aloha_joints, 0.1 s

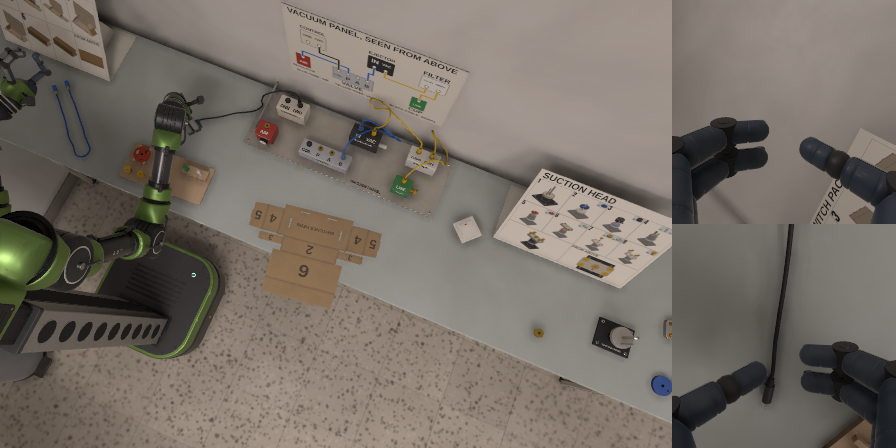R joints -7 12 102 23 -72 140, 616 -121 55, 20 -2 -98, -69 -71 -13, 24, tips 0 -21 130, 12 20 131, -12 20 131. L joints 20 -17 135 51 -51 -35, 534 249 323, 84 -16 51, 46 -29 -84, 23, tips 0 20 130, 12 -20 131, -12 -19 131. Torso joints 639. Base. Camera 170 -807 1438, 21 8 -97, 38 -92 0
[0.349, -0.302, 2.349, 0.898, -0.896, -0.603, 0.18, 0.000, 0.020, 0.130, 0.012, -0.020, 0.131, -0.012, -0.019, 0.131, -0.122, 0.215, 1.788, 0.398, -1.255, 2.435, 0.19, 0.000, -0.021, 0.130, 0.012, 0.020, 0.131, -0.012, 0.020, 0.131, 0.639, 0.000, 0.000, 0.000]

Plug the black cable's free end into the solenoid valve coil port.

[0.349, -0.302, 2.349, 0.899, -0.896, -0.604, 0.18, 0.000, 0.021, 0.130, 0.012, -0.020, 0.131, -0.012, -0.020, 0.130, -0.231, 0.283, 1.703, 0.274, -1.315, 2.789, 0.18, 0.000, -0.021, 0.130, 0.012, 0.020, 0.131, -0.012, 0.019, 0.130, 0.639, 0.000, 0.000, 0.000]
